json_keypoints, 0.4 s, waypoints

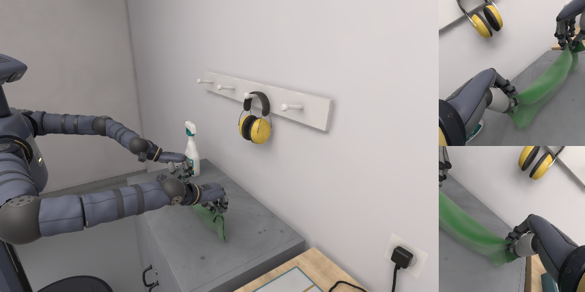R 619 -495 130, 36 8 -93, 91 20 37, 3, tips 14 35 125, 21 52 126, 4 53 126, -12 47 121, -28 49 109. L 608 -274 130, 31 -26 -91, -87 30 -38, 3, tips 15 -34 125, 21 -51 126, 4 -52 127, -13 -47 122, -27 -49 110. Camera 278 -1098 645, 47 79 -39, 86 -51 0
{"right": {"points": [575.5, -505.4, 241.5, 608.2, -497.7, 125.7, 628.9, -493.3, 134.1], "thumb": [13.6, 34.6, 125.4], "index": [21.4, 51.8, 126.1], "middle": [4.3, 52.8, 126.5], "ring": [-12.5, 47.3, 121.3], "little": [-28.0, 49.4, 109.5]}, "left": {"points": [570.5, -242.1, 239.4, 597.4, -270.3, 125.4, 617.7, -277.3, 134.2], "thumb": [15.3, -33.6, 124.6], "index": [20.7, -51.1, 125.6], "middle": [3.6, -52.5, 126.6], "ring": [-12.5, -47.4, 121.7], "little": [-27.1, -48.5, 109.6]}}

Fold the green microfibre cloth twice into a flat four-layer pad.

{"right": {"points": [582.9, -506.2, 244.6, 617.3, -498.5, 129.4, 635.4, -494.6, 136.8], "thumb": [16.6, 50.4, 120.6], "index": [20.5, 41.7, 122.5], "middle": [4.3, 47.4, 123.6], "ring": [-12.5, 47.1, 121.2], "little": [-27.9, 49.4, 109.5]}, "left": {"points": [577.3, -242.7, 242.6, 605.8, -271.7, 129.2, 623.2, -277.7, 136.9], "thumb": [16.4, -47.9, 120.2], "index": [20.4, -44.0, 123.1], "middle": [4.5, -47.6, 123.9], "ring": [-12.5, -47.2, 121.6], "little": [-27.0, -48.5, 109.6]}}
